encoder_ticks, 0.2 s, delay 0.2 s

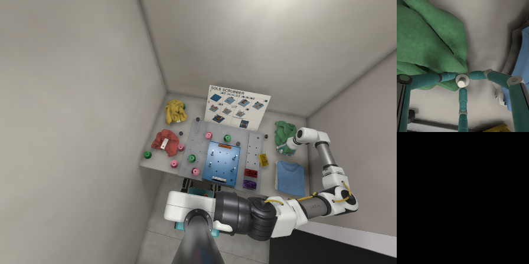R joints 43 71 -57 72 -100 74 18, 474 -537 805, -2 1 -100, -94 34 2, 29, tips 0 -22 198, 17 10 199, -17 11 199. Torso joints 416. Base. Camera 43 -2 1918, 40 7 -92, 16 -99 -1
2536,2858,1400,2871,914,2894,2255,29,0,-22,198,17,10,199,-17,11,199,416,0,0,2048

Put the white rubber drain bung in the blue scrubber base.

2583,2802,1396,2772,913,2982,2205,29,0,-21,199,18,10,199,-18,11,199,416,0,0,2048
